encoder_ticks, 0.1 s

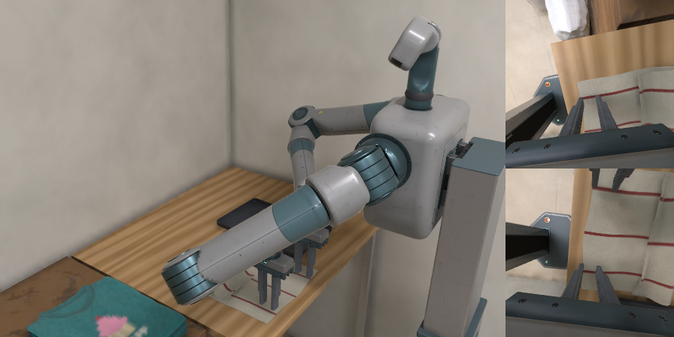R joints 77 6 -121 124 60 -72 38, 328 16 35, 1 0 -100, 100 -4 1, 29. L joints 54 48 -96 137 -131 86 -1, 339 201 34, 0 0 -100, 100 -4 0, 29. Torso joints 873. Base. Camera -277 1184 985, 51 -75 -42, -82 -57 0
2929,2117,675,3458,2732,1225,2484,29,2665,2592,955,3605,563,3027,2041,29,873,0,0,2048

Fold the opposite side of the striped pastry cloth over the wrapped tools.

2903,2113,659,3445,2708,1230,2490,26,2648,2590,930,3594,533,3010,2047,26,873,0,0,2048
